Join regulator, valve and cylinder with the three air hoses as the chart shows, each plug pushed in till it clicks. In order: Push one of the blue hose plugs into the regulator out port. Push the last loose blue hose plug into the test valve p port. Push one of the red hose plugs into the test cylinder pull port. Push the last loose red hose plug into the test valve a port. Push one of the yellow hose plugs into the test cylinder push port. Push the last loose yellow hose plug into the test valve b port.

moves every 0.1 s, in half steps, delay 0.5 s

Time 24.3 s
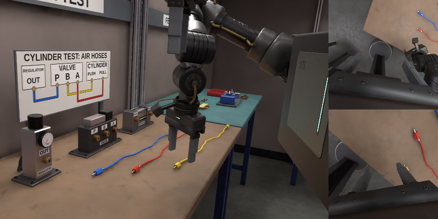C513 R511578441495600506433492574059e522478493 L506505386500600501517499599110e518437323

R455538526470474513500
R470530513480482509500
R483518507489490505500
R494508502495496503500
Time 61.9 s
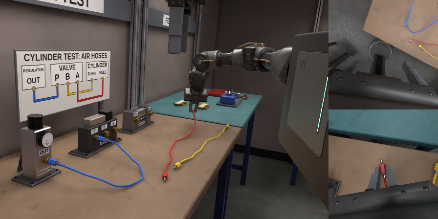C513 R540582604495586550599500511016e595510540 L506505387501600500517500599110e517437323

R426508458498442501500
R428512464498444501500
R433516475499448503500
R441516487501452502500
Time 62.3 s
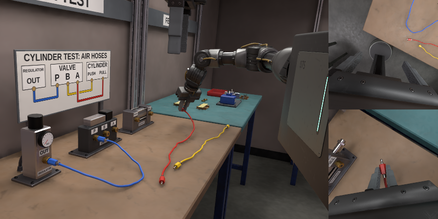C513 R525580595475587543586500551016e597510540 L506505387500600500517500599110e517437323

R456516499500462500500
R466512506500472500500
R478510507500484500500
R489508505
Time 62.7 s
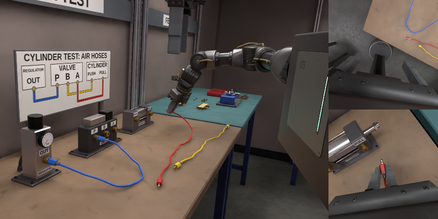C513 R510583587460587529559500581016e592510540 L506505387500600500517500599110e517437323

hold
R501500502
Re499492498
hold
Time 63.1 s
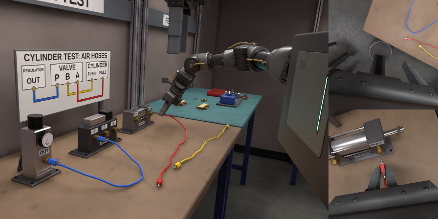C513 R502586587455587520540500592016e583509539 L506505387500600500517500599110e517437323

hold
R499500498
R497500499
R492498503
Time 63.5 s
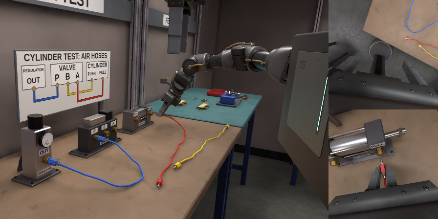C513 R501586588455587520540500592016e582509539 L506505387500600500517500599110e517437323

R491498504
R489498505
R489498505
R489498505
R489498505
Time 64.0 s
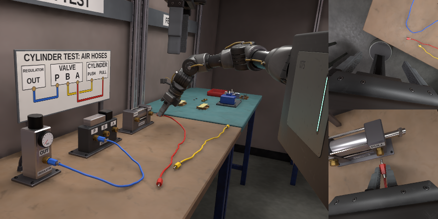C513 R501586588454587520540500592016e581509539 L506505387500600500517500599110e517437323

R489498505
R487496506
R486496507
R483494507
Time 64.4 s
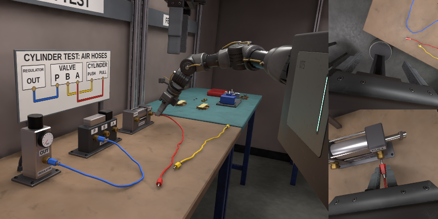C513 R498586589455587520540500592016e578508538 L506505387500600500517500599110e517437323

R483494507
R480494509
R476494511
R473494514
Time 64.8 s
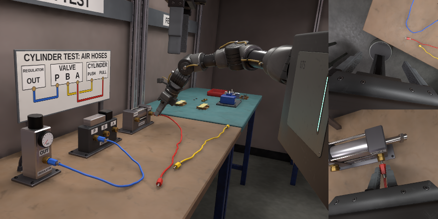C513 R497586590455587519540500592016e574509537 L506505387500600500517500599110e517437323

R470494516
R470494516
R497504502500500500500
hold
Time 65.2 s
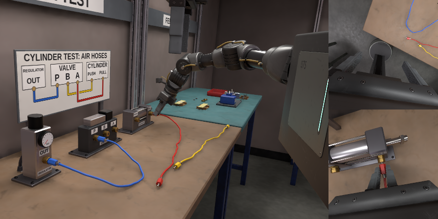C513 R496586590456588519540500592016e572509537 L507505386500600500517500599110e517437323

hold
hold
R496502501 L498500501
hold
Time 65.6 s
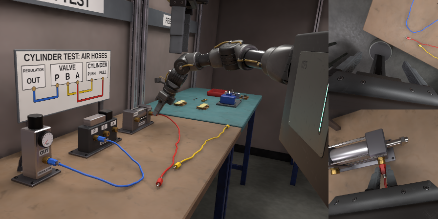C513 R495586590457589518540501592016e569509536 L507505386500600501517499599110e517436324

R497502502
R502502499 L498500501
R508502497
R509502496
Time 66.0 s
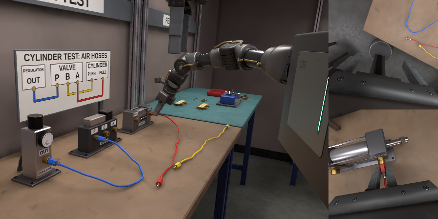C513 R495586590457588518540501592016e570509536 L507505386500600500517499599110e517437323

hold
hold
R508502497498500497518
R506502498 L502500499
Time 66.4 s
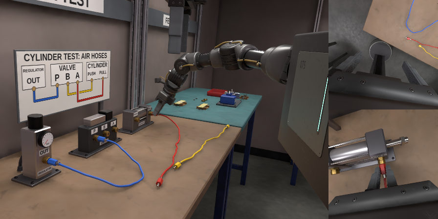C513 R495586590457588518540501592016e572509537 L506505387500600500517500599110e518436323

R506502498
R502498499
R504490495
R508480490 L499500498
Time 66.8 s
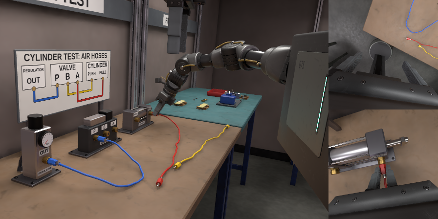C513 R495587590456588519540501592016e572509537 L506505387501600500517500599110e518436323

R514466481500494500500
R519456468500488500500
R520460443500480500500
R516472419500472500500
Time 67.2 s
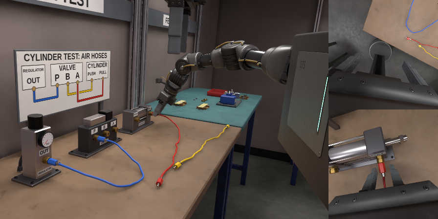C513 R497587590457588518540501592034e572508537 L506505387500600500517500599110e517437324

R506488395500464500500
R499498380500460500500
R496504372500458500500
R495504371498458501500
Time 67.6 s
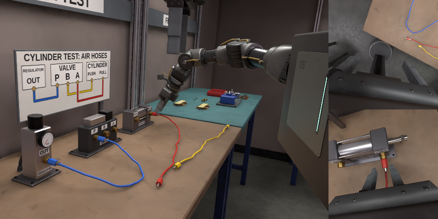C513 R499581587456588516536501593034e578506538 L506505387501600500517500599110e517437324

R495506368497458499500
R496506370497458499500
R500506367498456501500
R503504365498456501503
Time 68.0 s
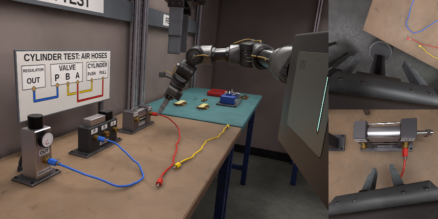C513 R501577563453588505510500599034e592507540 L506505387501600500517500599110e517437324

R501502366498458501500
R497500364497458499507
R497504364499456498500e456484499
R497506367499456498508e443480495
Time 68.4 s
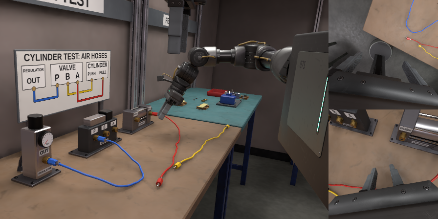C513 R501578540453588493484500599034e594508540 L506505387500600500517500599110e517437324

R499508370498456501500e442482493
R500510375498458501500
R501510374497458499500
R500508372497458499500
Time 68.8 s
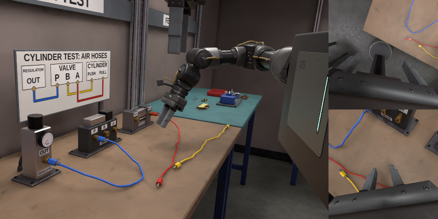C513 R501578509458588477452500588034e588507539 L506505387500600500517500599110e517437324

R502506368497456499500e407486473
R504508370498456501500e400486463
R501518381498458501500e398492456
R499530399500460500500e406504457
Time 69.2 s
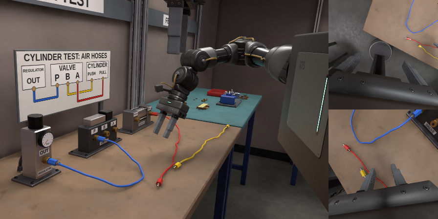C513 R502580483467588466428499569042e574504537 L506505387500600500517500599110e518437324

R498538426499464498500
R500542450497472499500
R500532471498482501500
R500520486
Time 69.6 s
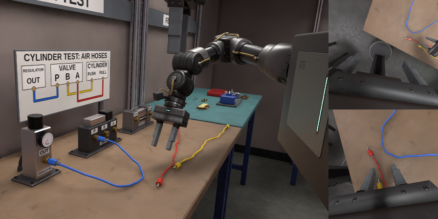C513 R503582456479588457410500544042e554501529 L506505387500600500517500599110e517436324

R501510494500496500500
hold
hold
hold
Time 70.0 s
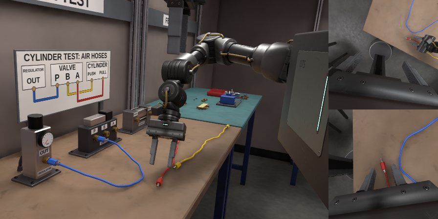C513 R503590442490587453402501522042e542505522 L506505387501600500517500599110e517436324

R500506500498500501500
R501516502498500501494
R501526502498498501500
R500532500498498501496
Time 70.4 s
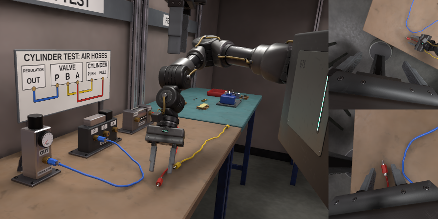C513 R503592441491587452402500519042e541506522 L506505387500600500517500599110e517436324

R499528498
R499518498
hold
hold
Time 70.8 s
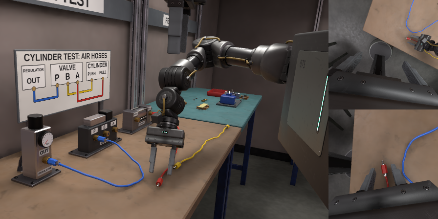C513 R503593441491587452402500519037e541507522 L506505387500600500517500599110e517436323

R502500499
R500500500500500500467
hold
hold
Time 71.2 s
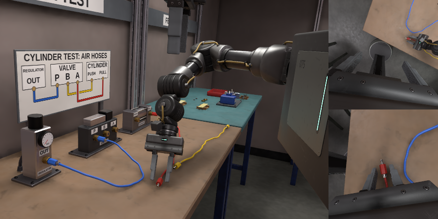C513 R503599441491587451402500518033e540511522 L506505387500600500517500599110e517436323

hold
hold
hold
hold
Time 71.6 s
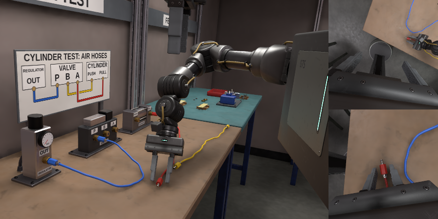C513 R503599441491587451402500518033e540511522 L506505387500600500517500599110e517436323

hold
R502492499
R501482497500504500500
R497466499500512500500
R494452502500522500500
R491442511500534500500e522464512
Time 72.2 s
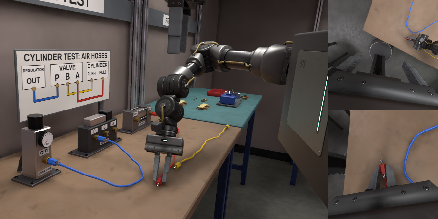C513 R503599441491587451402500518016e540511522 L506505387500600500517500599110e517436323

R487442523500544500500e530464516
R480450545500552500500e542470522
R474464568500556500500e548478525
R464476590500558500500
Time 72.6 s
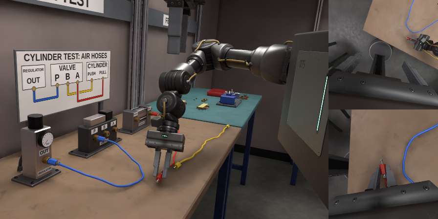C513 R502593441487587452404500526016e542508523 L506505387501600500517500599110e517436323

R455482601500556500500
R455486608502556499500
R459488607502556499500
R463494610501558502500
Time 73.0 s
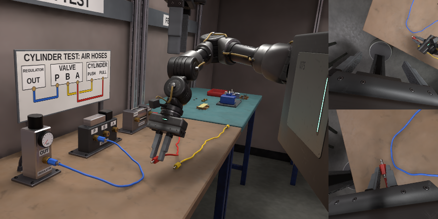C513 R498583450471587459419500559016e550502527 L506505387500600500517500599110e518437324

R466500610501558502500e522496507
R469508608502558499500
R468512606502556499500
R467512602503556501500
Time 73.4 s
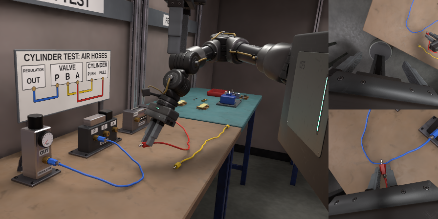C513 R488579471458587474449501586016e559501532 L506505387500600500517500599110e518437324

R466510596503558501500
R465510577502556499500
R464512558500550500500
R464514539501540502500
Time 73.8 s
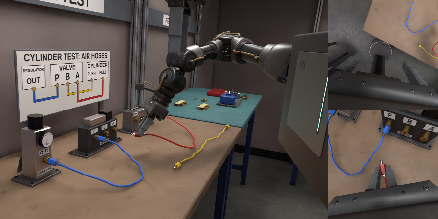C513 R482580491451587491483501599016e563501533 L506505387500600500517500599110e518437323

R468516524503528501500
R476512511502516499500
R485506506
R492502503500502500500
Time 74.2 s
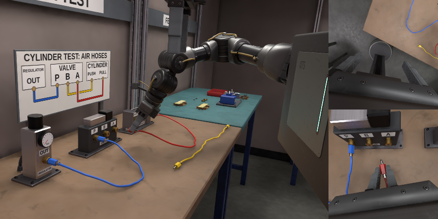C513 R474583511452587513527501596016e557502531 L506505387500600500517500599110e518437324

hold
hold
hold
R500500500
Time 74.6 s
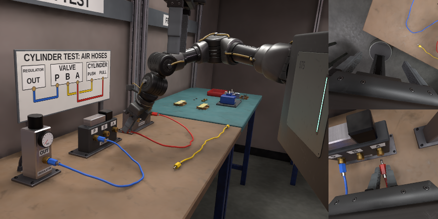C513 R468585515455587520540500592016e550503528 L506505387500600500517500599110e518437324

R497502502e496496498
R492504503e495494496
R489504505
R489502505
R488500503
R488498503
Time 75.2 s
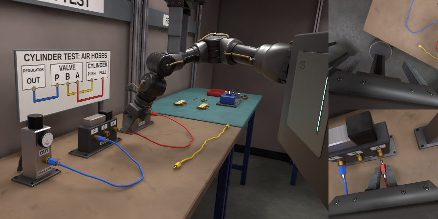C513 R468586515455587520541500591016e550503527 L506505387500600500517500599110e517437324

R488498503
R486498505
R485498506
R482498505
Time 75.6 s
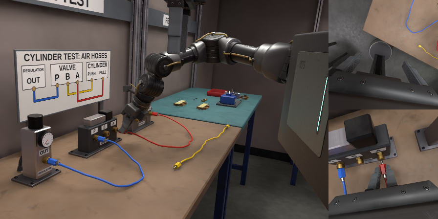C513 R466586516455587520541500591016e549502527 L506505387500600500517500599110e517437324

R479498505
R476498507501500504500
R474500508
R474498508
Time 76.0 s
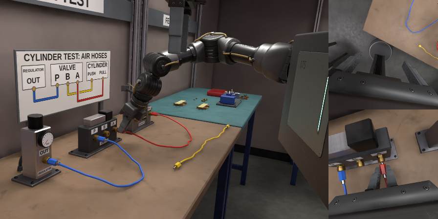C513 R464586517456587520541500591016e547502526 L506505387500600500517500599110e517437324

R471498510
R466498511502500506500 L494502502
R496504501500500500500
hold
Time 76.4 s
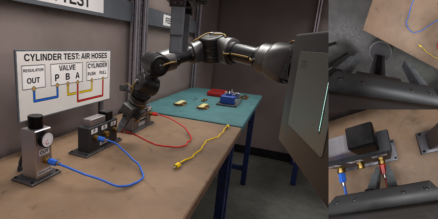C513 R463586517456588520540500591016e546503525 L507505387500600500517500599110e517437324

hold
hold
R497504499 L500500500
hold
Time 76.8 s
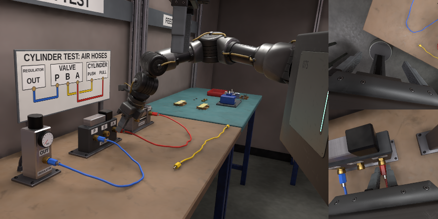C513 R462586518457588519540499592017e545503524 L508505386500600501517499599110e517437324

R502504499
R508504494
R512502492
hold
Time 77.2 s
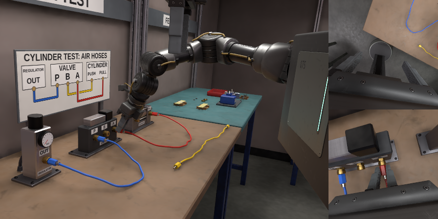C513 R462586517457588520540499591016e545503524 L507505387500600500517500599110e517437324

R512502492
hold
hold
R510502493498500497518
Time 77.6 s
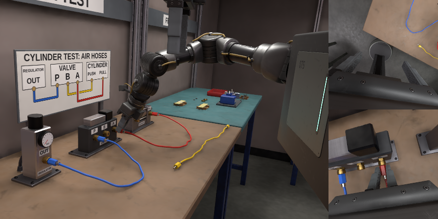C513 R462586517456587520541499591016e546503525 L506505387501600500517500599110e517437324

R508502494
hold
hold
R506490498
R509482496
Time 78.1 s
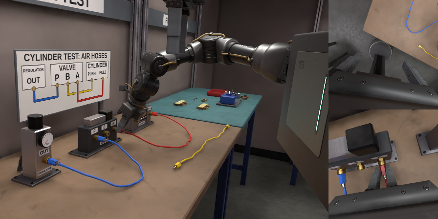C513 R462586517456587520541500591016e546503525 L506505387501600500517500599110e517437324

R521470495 L499500498
R535462498
R551462514
R564472534
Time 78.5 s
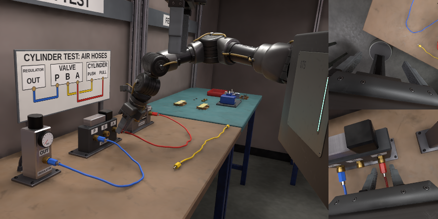C513 R464586517457588519541500591034e547503525 L506505387500600500517500599110e518437324

R576490555
R584504571
R589506578e603516532
R590502577500504500500
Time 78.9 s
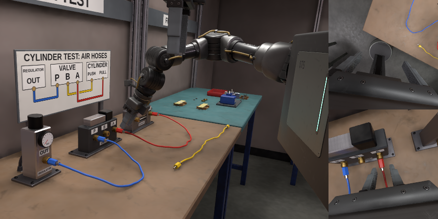C513 R471579517457588519541500591034e553499529 L506505386501600500517499599110e517437323

R593500577500514500500
R598504584502526499500
R597510589502538499500
R598516591500548500504
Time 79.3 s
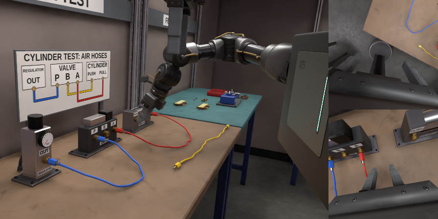C513 R485578529457588519541500591034e568501535 L506505387501600500517500599110e517437323

R598514591500556500500
R597508589500558500505 L500500500
R595506588502558499500
R598506584502558499500
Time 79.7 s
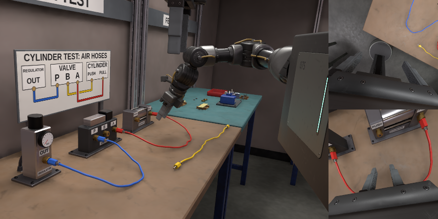C513 R504579546460588525552500586034e589506539 L506505387500600500517499599110e518437324

R599508578502558499500
R600508573502558499500
R604510565502560499500
R609510557502558499500
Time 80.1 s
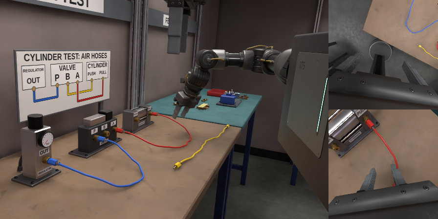C513 R527581568474588539584500555041e605513540 L506505387500600500517500599110e518437324

R614512551502558499500
R617514549502558499500
R617516544502558499500e522492497
R610518537502554499500e515482497 Le494498499
